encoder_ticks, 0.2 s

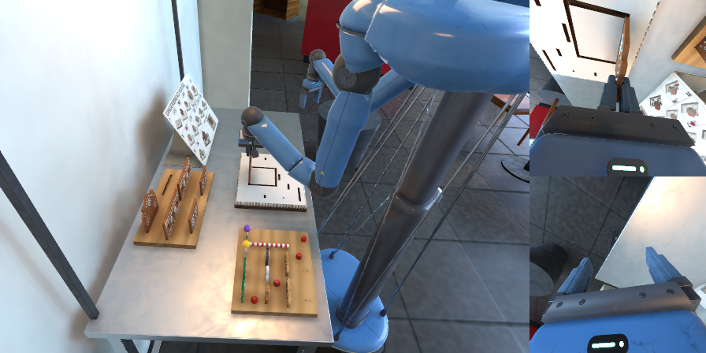R joints 4 28 88 0 -115 -4, 584 -255 184, 0 0 -100, 0 100 0, 94. L joints 13 -4 123 19 -104 -47, 445 229 159, 30 -26 -92, 65 76 0, 12. Torso joints 786. Base. Camera -312 860 872, 55 -53 -65, -64 -76 7
2099,2364,3044,2048,738,1997,94,2200,1999,3445,2265,868,1515,12,786,0,0,2048

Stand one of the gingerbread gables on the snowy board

2099,2364,3044,2048,738,1997,94,2201,1996,3444,2264,873,1513,0,786,0,0,2048
